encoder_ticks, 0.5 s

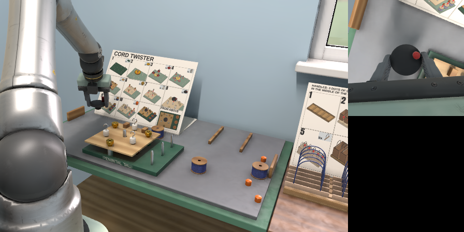R joints -45 43 -21 86 23 35 -11, 613 341 133, 31 16 -94, 45 -90 0, 56. Torso joints 479. Base. Camera -250 -387 539, 84 40 -38, 44 -89 5
1533,2541,1806,3021,2306,2442,1922,56,479,0,0,2048

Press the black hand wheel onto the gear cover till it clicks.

1356,2506,1540,3230,2339,2415,2315,46,480,0,0,2048
